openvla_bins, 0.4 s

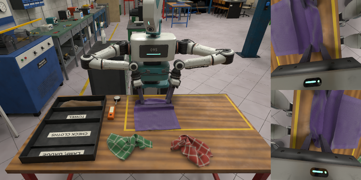R 50 74 1181, 24 90 37, -1 38 -92, 36. L 229 70 1177, -20 90 38, 2 -38 92, 36. Base. Camera 1535, -2 -85 -53

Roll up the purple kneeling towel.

127 129 126 128 128 128 58 128 129 126 127 127 129 62 128 128 128
